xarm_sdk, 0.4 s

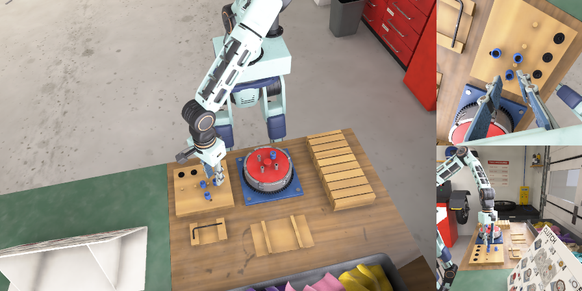R 467 -185 72, 0 0 -100, -76 -65 0, 33. Base. Camera 1024 -134 903, -63 -2 -77, 13 98 -13
arm.set_servo_cartesian([466.7, -185.1, 71.9, 179.9, 0.2, -49.4])
arm.set_gripper_position(205)
base.move(0.0, 0.0, 0.0)

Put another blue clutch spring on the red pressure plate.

arm.set_servo_cartesian([466.5, -185.6, 55.1, 179.9, 0.2, -49.4])
base.move(0.0, -0.1, 0.0)
